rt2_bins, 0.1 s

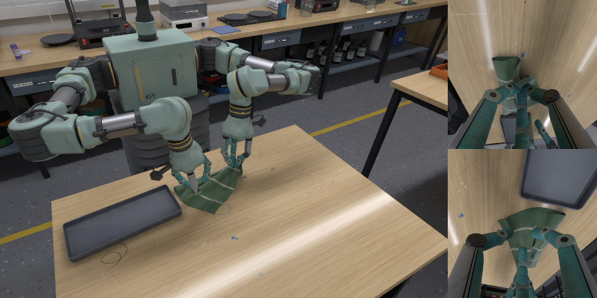R 481 -38 71, 2 19 -98, -97 26 3, 35, tips 0 -26 147, 22 13 147, -22 13 147. L 449 98 77, 12 -17 -98, 83 56 0, 0, tips 0 7 148, 8 -6 148, -5 -4 147. Base. Camera 1013 -231 628, -70 37 -61, 47 88 0

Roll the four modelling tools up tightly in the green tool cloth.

0 131 130 126 128 130 135 189 128 128 128 128 128 128 127 128 128 128 128 128 128 128 128 255 128 128 128 128 128 128 128 128 128 128 128 128
